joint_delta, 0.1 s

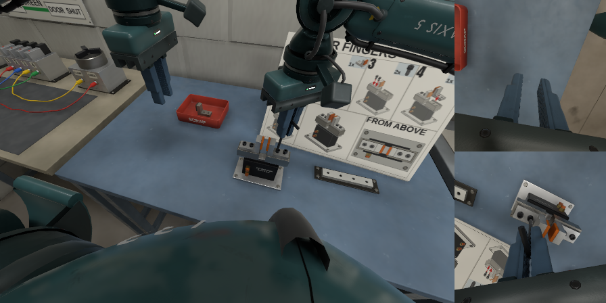R joints 102 17 -84 100 -78 97 -134, 396 -10 1027, 0 0 -100, -62 78 -1, 5. L joints 119 58 -93 116 -67 102 -30, 369 237 1081, 0 0 -100, -100 1 0, 20. Torso joints 357. Base. Head 17 50. Camera 103 23 1280, 62 19 -76, 29 -96 0

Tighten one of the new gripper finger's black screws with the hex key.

R496502499503497496492495
